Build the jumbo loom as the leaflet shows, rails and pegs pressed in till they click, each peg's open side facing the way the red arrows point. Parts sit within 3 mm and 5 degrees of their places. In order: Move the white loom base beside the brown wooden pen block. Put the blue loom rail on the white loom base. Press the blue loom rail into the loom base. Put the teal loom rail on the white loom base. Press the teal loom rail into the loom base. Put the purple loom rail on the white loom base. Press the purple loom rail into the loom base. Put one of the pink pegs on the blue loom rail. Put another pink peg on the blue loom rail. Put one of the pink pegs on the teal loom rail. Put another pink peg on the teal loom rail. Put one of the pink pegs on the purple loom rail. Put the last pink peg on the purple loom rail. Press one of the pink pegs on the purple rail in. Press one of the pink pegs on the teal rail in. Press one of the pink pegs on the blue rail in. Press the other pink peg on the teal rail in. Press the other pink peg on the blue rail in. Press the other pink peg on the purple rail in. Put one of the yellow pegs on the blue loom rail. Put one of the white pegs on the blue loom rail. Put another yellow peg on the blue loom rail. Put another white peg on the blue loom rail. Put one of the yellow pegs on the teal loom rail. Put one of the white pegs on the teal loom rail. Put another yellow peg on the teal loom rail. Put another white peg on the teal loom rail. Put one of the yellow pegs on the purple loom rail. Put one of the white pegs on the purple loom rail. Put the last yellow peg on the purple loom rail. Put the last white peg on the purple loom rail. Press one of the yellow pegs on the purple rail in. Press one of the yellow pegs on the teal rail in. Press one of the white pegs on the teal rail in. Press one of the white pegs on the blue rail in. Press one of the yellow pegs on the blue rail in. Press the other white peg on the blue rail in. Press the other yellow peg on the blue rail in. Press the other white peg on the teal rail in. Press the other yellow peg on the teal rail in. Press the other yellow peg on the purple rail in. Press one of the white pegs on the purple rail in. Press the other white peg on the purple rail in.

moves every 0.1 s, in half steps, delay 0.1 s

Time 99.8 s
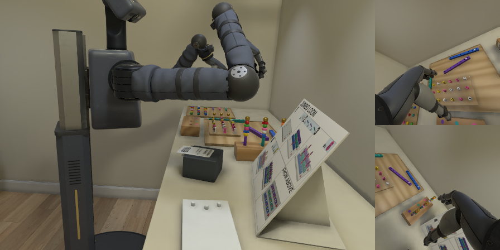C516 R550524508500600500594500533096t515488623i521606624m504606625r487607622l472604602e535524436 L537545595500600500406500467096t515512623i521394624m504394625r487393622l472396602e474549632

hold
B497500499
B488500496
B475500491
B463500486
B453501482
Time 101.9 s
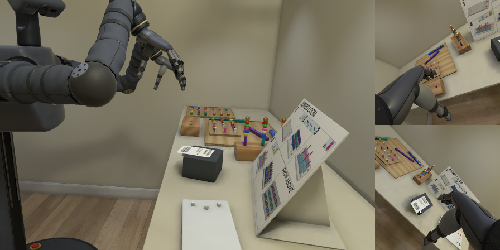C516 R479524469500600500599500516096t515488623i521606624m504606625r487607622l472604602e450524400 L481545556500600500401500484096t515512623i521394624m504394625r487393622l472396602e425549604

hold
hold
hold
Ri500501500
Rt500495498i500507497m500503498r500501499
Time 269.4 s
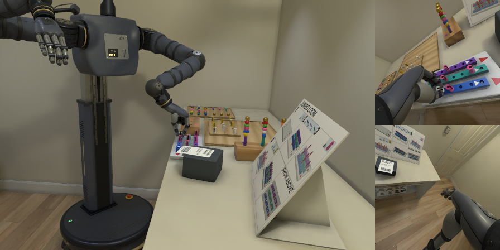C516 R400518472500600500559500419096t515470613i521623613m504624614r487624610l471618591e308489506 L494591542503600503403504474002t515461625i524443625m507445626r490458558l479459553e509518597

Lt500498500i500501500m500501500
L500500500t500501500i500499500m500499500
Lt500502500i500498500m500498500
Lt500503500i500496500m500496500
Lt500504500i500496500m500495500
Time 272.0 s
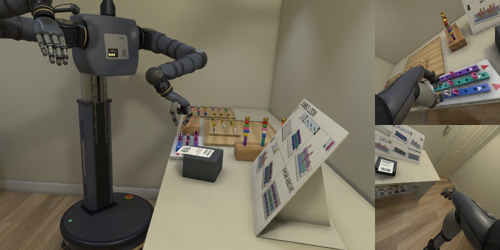C516 R400518472500600500559500419096t515470613i521623613m504624614r487624610l471618591e308488506 L495579542503600503403504474018t515470624i523436625m507436625r490460566l479461560e511515599

Le496518505
hold
hold
hold
L513500520500498500500e514486512
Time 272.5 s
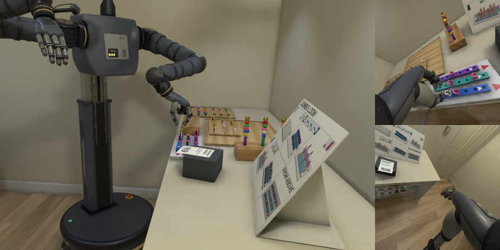C516 R400518471500600500559500419096t515470613i521623613m504624614r487624610l471618591e308488506 L495579542503600503403504474018t515470624i523436625m507436625r490460566l479461560e511520600

L526502543500494500500t500503500i500498500m500498500e529472528
L544502567498490501500e544454547
L557504585498488501500e549442561
L563508593498488501500e547456578
L562510594501488502500
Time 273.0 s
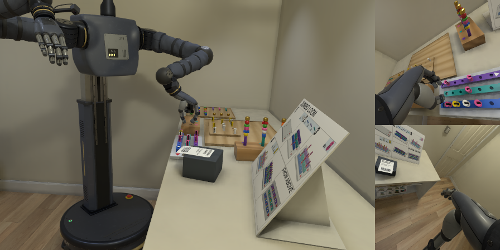C516 R400518472500600500559500419096t515470613i521623613m504624614r487624610l471618591e308489506 L505580557503600502406503467023t515472624i523434625m507435625r490460566l479461560e519511610

L560508592501486502500
L560506592500486500500
L560504592498488501500e520482598
L562504594498488501500
L562500594500488500500
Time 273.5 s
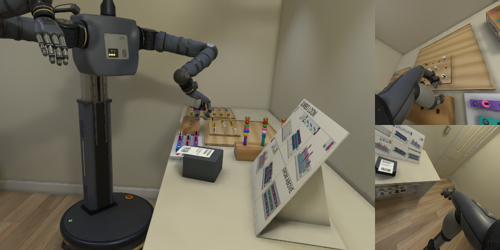C516 R400518472500600500559500419096t515470613i521623613m504624614r487624610l471618591e308488506 L521582582501600501410502456023t515472624i523434625m507434625r490460566l479461560e527507636

L558500596500486500500
L559500593500486500500e493482599
L559502593500488500500
L562506591498488501500
L565510591498486501500
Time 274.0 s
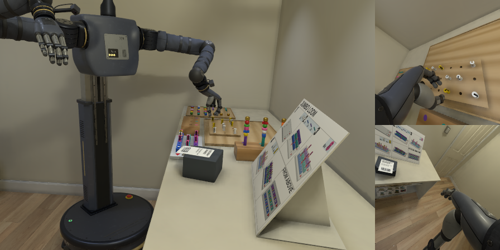C516 R400518472500600500559500419096t515470613i521623613m504624614r487624610l471618591e308489506 L537583608501600501416501446023t515472624i523434625m507434625r490460566l479461560e526503664

L558510586500488500500
L550514575500488500500
L535528556500488500500
L522540536499490498500
L511544517499494498500
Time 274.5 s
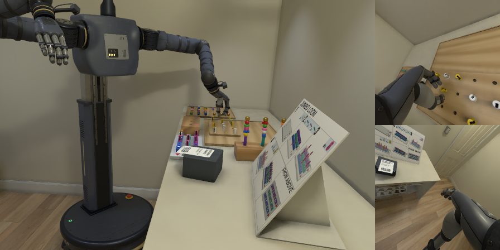C516 R400518472500600500559500419096t515470613i521623613m504624614r487624610l471618591e308489506 L549588627500600500422500437023t515472624i523434625m507434625r490460566l479461560e519501681

L505538506500496500500
L500522500
L499506498500498500500
hold
hold
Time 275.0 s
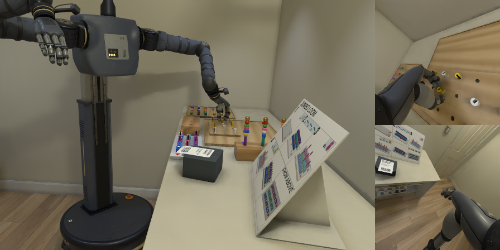C516 R400518472500600500559500419096t515470613i521623613m504624614r487624610l471618591e308489506 L550595629500600500424500434023t515472624i523434625m507434625r490460566l479461560e520504680

L501506502
L503514500t500495500i500504500m500504500
Li500505500m500505500
L500504500t500495500i500505500m500505500
L500500500t500496500i500505500m500505500
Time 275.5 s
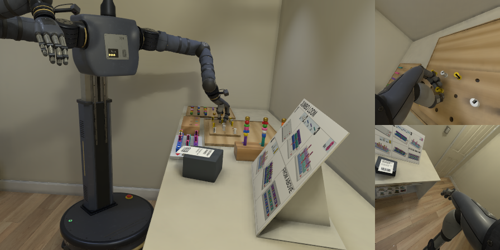C516 R400518472500600500559500419096t515470613i521623613m504624614r487624610l471618591e308489506 L551596629500600500424500434015t515468624i524438625m507438625r490460566l479461560e520505679

Lt500496500i500505500m500505500
Lt500496500i500505500m500505500
Lt500496500i500506500m500505500
Lt500501500i500506500m499500500
Lt500497499i500501499m499502499
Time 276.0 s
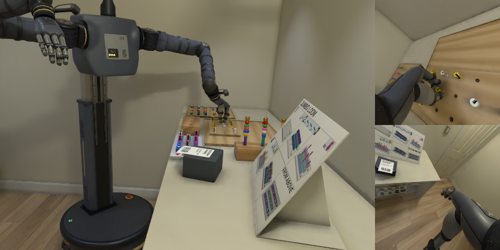C516 R400518472500600500559500419096t515470613i521623613m504624614r487624610l471618591e308489506 L551596629500600500424500434005t515465625i524445626m507444626r490460566l479461560e520505679

Lt500492497i499502498m499504498r500500498l500500498
Li499500499m500503499r500500497
L500492500t501493498i499502499l501500497
L500480500t500495499m500504498r500500497
L500464500500504500500r500500497l500500498
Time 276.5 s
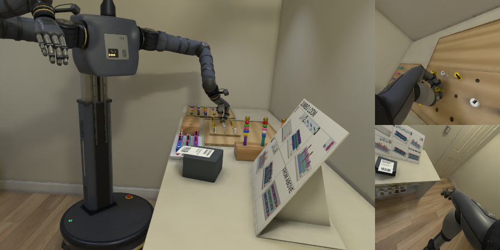C516 R400518472500600500559500419096t515470613i521623613m504624614r487624610l471618591e308489506 L551595629500600500424500434003t515463624i523445625m506444626r490460563l479461557e520504679

L497450500500508500500r500500497l500500498
L493440490500512500500e493474520
L487438477500516500500t500494498r500499498l500499498
L473458448502516499500
L459482423502516499500
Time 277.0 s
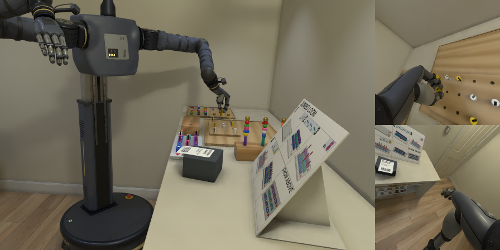C516 R400518472500600500559500419096t515470613i521623613m504624614r487624610l471618591e308489506 L549582626500600500419500441003t515463624i523446625m506445625r491460560l479461554e518500684

L450496408500518500500t500493498r499499499l500499499
L444498404500518500500t500494499
L443500400500518500500e527512407
L442502398501520502500e522512397
L445500399500520500500t500494498e514516396
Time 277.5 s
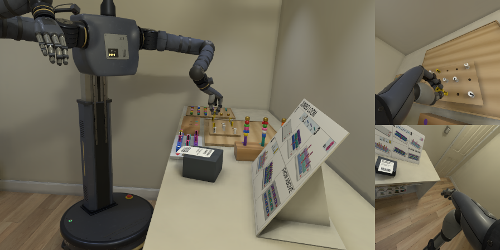C516 R400518472500600500559500419096t515470613i521623613m504624614r487624610l471618591e308488506 L535580600501600500410501457003t515463625i523446625m506445625r490458558l478459553e525503665

L445498399500518500500e508514398
L442498401500518500500e501510396
L439498403500520500500
L441498407500520500500
L446498406500518500500
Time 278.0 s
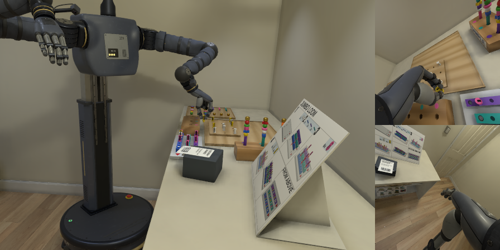C516 R400518472500600500559500419096t515470613i521623613m504624614r487624610l471618591e308488506 L520580573501600501404501474003t515463624i523446625m506445625r490458558l478459553e527506637

L447500404500518500500e476510405
L445502401499520498500e469506403
L442502401499520498500e462504404
L442502401500520500500
L446502406500518500500
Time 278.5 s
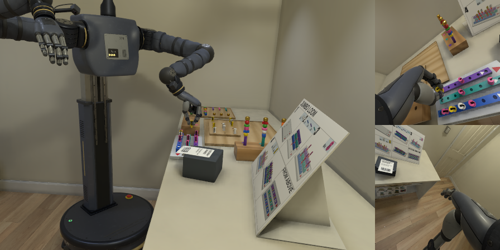C516 R400518471500600500559500419096t515470613i521623613m504624614r487624610l471618591e308489506 L505580546502600501400502491003t515463624i523446625m506445625r490458558l478459553e520509611

L450504415499516498500
L462520434499516498500t500493498
L474538457500516500500t500492497i499504499m500504498r500499499e470518467
L489544479498512501500l500499499e482516483
L498538494497508500500m500505498r500499498
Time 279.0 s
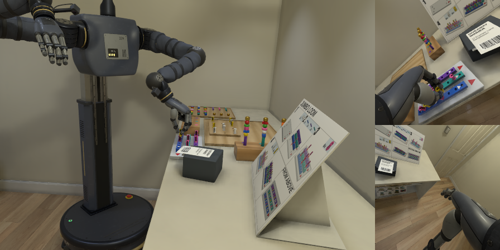C516 R400518471500600500559500419096t515470613i521623613m504624614r487624610l471618591e308488506 L495586528502600502400502506002t515463624i523446625m506444625r490458558l478459553e509513594

L503522500t500494498i500503499m500504498
L501508502t499495499i500502499r500501500
Lm500503499l501501501
Lr500500501
L500500500t500494498r500500501
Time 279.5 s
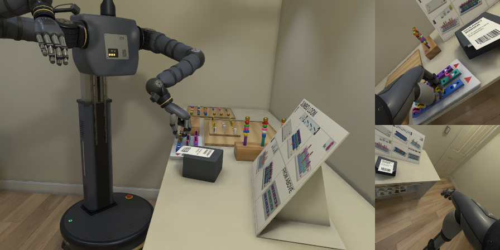C516 R400518472500600500559500419096t515470613i521623613m504624614r487624610l471618591e308488506 L495590528503600501400503509003t515463624i524446625m506444625r490458557l478459552e508515594

L497504500500494500500
L496506498499490498500
L496508498499492498500
L499508498
hold
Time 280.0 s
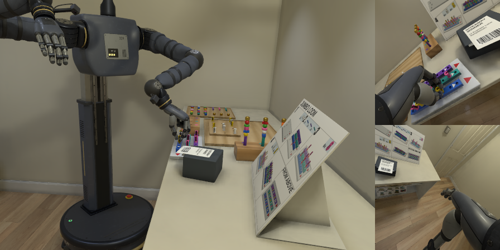C516 R400518471500600500559500419096t515470613i521623613m504624614r487624610l471618591e308488506 L494591527503600500400503503003t515463624i524446625m506444626r490458558l479459553e507516593

hold
hold
hold
L500502500500496500500m500505498
L498504501500492500500t501493498i499503499
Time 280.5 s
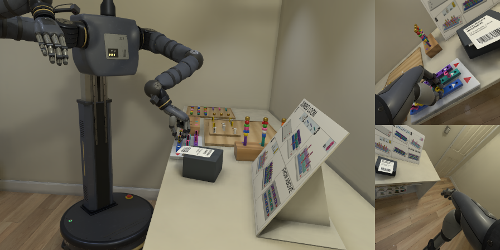C516 R400518472500600500559500419096t515470613i521623613m504624614r487624610l471618591e308488506 L494591527504600500400504503003t515463624i524446625m506444626r490458558l479459553e506517593

L498502501t501494498
L500500500t501495499i499502500m500503499
Lt500498500i500501500m500501500
Lt500501500i500499500m500499500
Lt500502500i500498500m500498500
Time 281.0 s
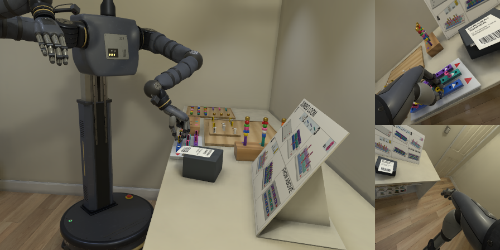C516 R400518472500600500559500419096t515470613i521623613m504624614r487624610l471618591e308488506 L494591527504600500400504500004t515464625i524446626m507444626r490458558l479459553e506517592

Lt500503500i500496500m500496500
Lt500504500i500495500m500495500
Lt500504500i500493500m500494500r500500502l500501502
Lr500500504l500500503
Ll500501503
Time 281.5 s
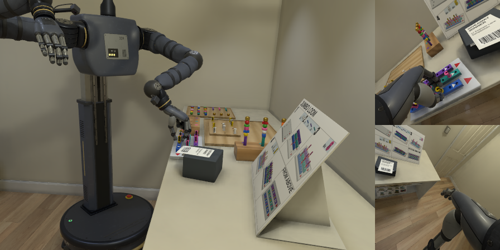C516 R400518472500600500559500419096t515470613i521623613m504624614r487624610l471618591e308488506 L494592527503600500400503500016t515469624i524439625m507437626r490458559l478460554e506517592

Lt500501500r500500503l500500503
L500498500
L500488500r500500502l500500502
L498476501r500500502
L498468501
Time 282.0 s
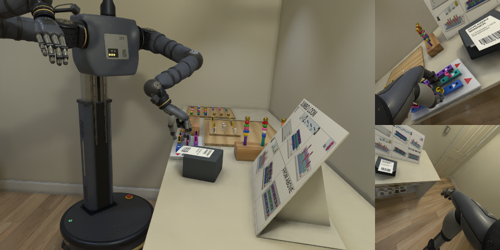C516 R400518471500600500559500419096t515470613i521623613m504624614r487624610l471618591e308488506 L494590527503600500400503500018t515470624i524437626m507436626r490458564l478460558e506517592

L500462500r500501501l501500501e508478501
L502458499r500501501e508470497
L499460498l501501501e506476498
L499476498r500501501e504490502
L500492500e502498503
